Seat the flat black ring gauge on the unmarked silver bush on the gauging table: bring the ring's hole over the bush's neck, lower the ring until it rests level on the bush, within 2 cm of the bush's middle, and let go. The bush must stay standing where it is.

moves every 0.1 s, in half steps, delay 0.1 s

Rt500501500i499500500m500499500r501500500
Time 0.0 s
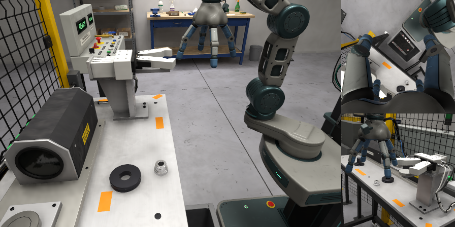C532 R531553431500600500510500400160t500407658i593500658m500593658r407500658e593527431

R506504484500502500500t500512500i488500500m500488500r512500500
R516510459500506500500
R520518430500510500500t500511499i489500499m500489499r511500499
R517528412500512500500t500509499i491500499m500491499r509500499
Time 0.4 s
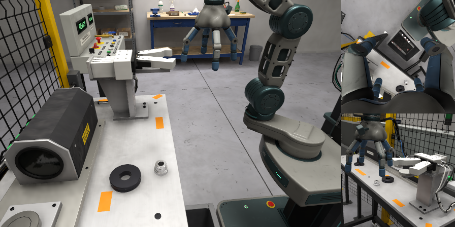C532 R534555425500600500507500400146t500418658i583500658m500583658r417500658e595527430

R505536404500512500500t500509501i487500502m500487502r513500502
R491540404500514500500t500504500i496500500m500496500r504500500
R479542406497516499500t500511501i484500501m500484501r516500501
R466544407497516499500t500499500i502500499m500502499r498500499
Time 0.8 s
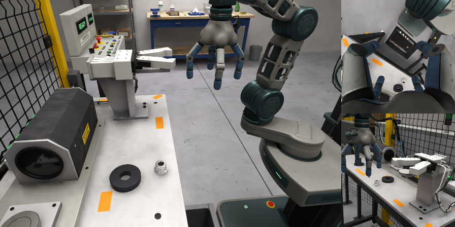C532 R534563405500600501496501400128t500426658i573500658m500573658r427500658e596528427

R456544414498516501500
R446544421498516501500t500494499
R440544427498518501500
R433544430498518501500
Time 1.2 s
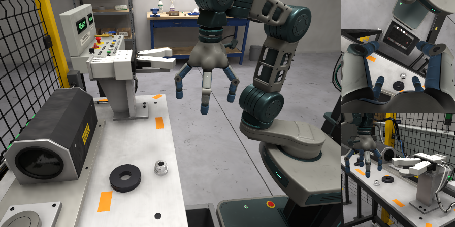C532 R524572387500600501484501401129t500425658i574500658m500574658r426500658e587527419

R428544435498518501500
R425546436498518501500
R421546438499518503500
R418544442499518503500
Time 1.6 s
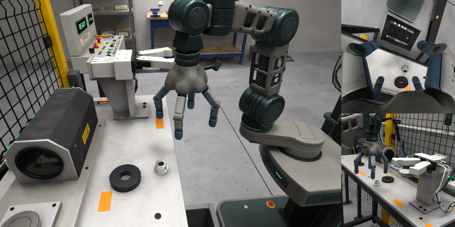C532 R511581374501600500472500404131t500425657i575500658m500575658r425500658e573527408

R416544445499516503500
R414546446499516503500
R412546447498514501500
R413546449498512501500
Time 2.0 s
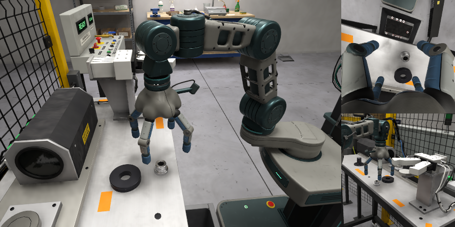C532 R493590362501600500460501408131t500425657i575500658m500575658r425500658e556532395

R420542454499512503500
R432534460499510503500e437554457
R448524470499508503500e446554471
R461516479e460544482
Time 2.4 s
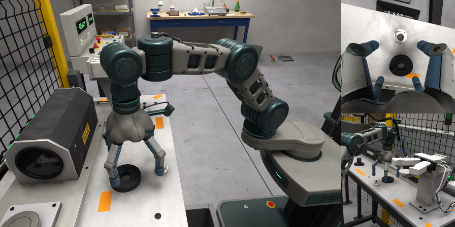C532 R475599350501600500452501412131t500425657i575500658m500575658r425500658e540543383

R476508487e477528489
hold
hold
R499500503
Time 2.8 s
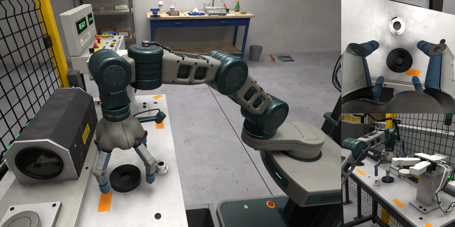C532 R471601348500600500451500413131t500425657i575500658m500575658r425500658e534550380

hold
hold
R495520494t500506500i496500500m500496500r504500500
R490538489
R493534490t500506500i495500500m500495500r505500500
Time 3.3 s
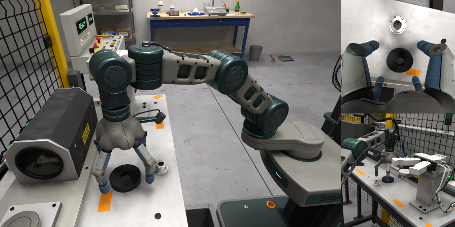C532 R471603348500600500451500413129t500426657i574500658m500574658r426500658e534550380

R498518496t500503500i495500500m500495500r505500500e493508508
Rt500504500i495500500m500495500r505500500e496506511
R499504503t500511500i486500500m500486500r514500500
Rt500500501i499500500m500499500r501500500
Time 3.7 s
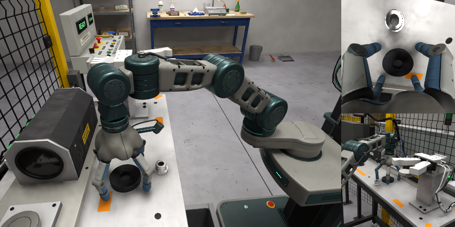C532 R470607347500600500451500413117t500432657i568500658m500568658r432500658e532552381

Rt500497500
hold
Rt500506500i493500500m500494500r507500500
Rt500512500i489500500m500489500r512500500
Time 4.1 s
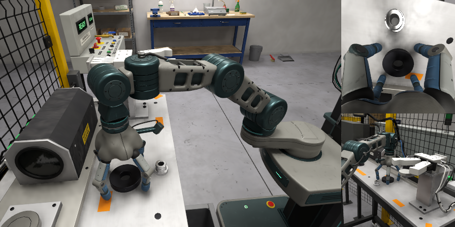C532 R470608347500600500451500413113t500433658i566500658m500565658r435500658e532552381

Rt500512500i489500500m500489500
Rt500512500i488500500m500489500r512500500
Rt500512500i488500500m500488500r512500500
Rt500512500i488500500m500488500r512500500
